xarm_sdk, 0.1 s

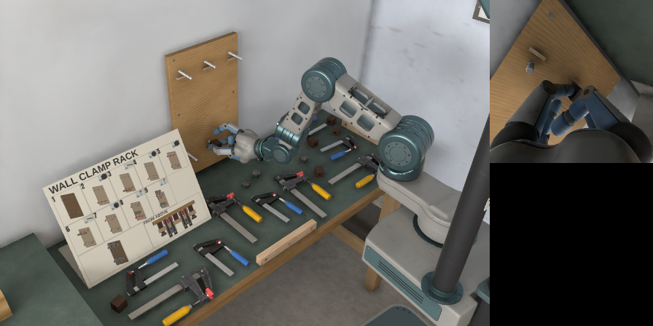R 779 217 125, 89 34 -30, -32 94 12, 19, tips 0 -6 156, -23 0 98, 0 32 163, -41 0 157. Base. Camera -412 940 1119, 65 -45 -61, -57 -82 0
arm.set_servo_cartesian([779.5, 216.7, 125.3, 158.7, 71.4, 178.7])
arm.set_gripper_position(102)
arm.move_thumb(0.0, -6.2, 155.9)
arm.move_index(-23.4, 0.0, 98.5)
arm.move_middle(0.0, 32.0, 162.7)
arm.move_ring(-41.0, 0.0, 157.4)
base.move(0.0, 0.0, 0.0)

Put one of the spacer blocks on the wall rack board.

arm.set_servo_cartesian([782.6, 217.3, 124.1, 154.4, 76.2, 174.0])
arm.set_gripper_position(44)
arm.move_thumb(0.0, -15.2, 160.0)
arm.move_index(-23.5, 0.0, 98.3)
arm.move_middle(0.0, 23.3, 159.8)
arm.move_ring(-41.1, 0.0, 157.5)
